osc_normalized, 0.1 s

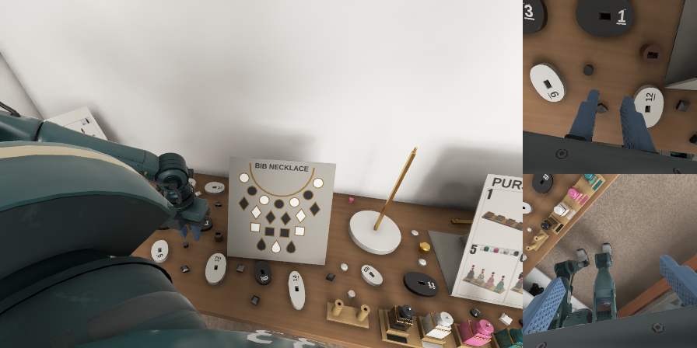R 373 -242 413, 0 0 -100, 0 -100 0, 110. L 247 438 84, -1 0 -100, 46 -89 0, 26. Base. Head 42 42. Camera 91 56 622, 55 50 -67, 67 -74 0

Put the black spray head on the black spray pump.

[0.000, 0.000, 0.000, 0.000, 0.000, 0.000, -1.00, -0.021, 0.053, -0.013, -0.002, 0.000, 0.018, 0.52, 0.000, 0.000, 0.000, 0.000, 0.000]
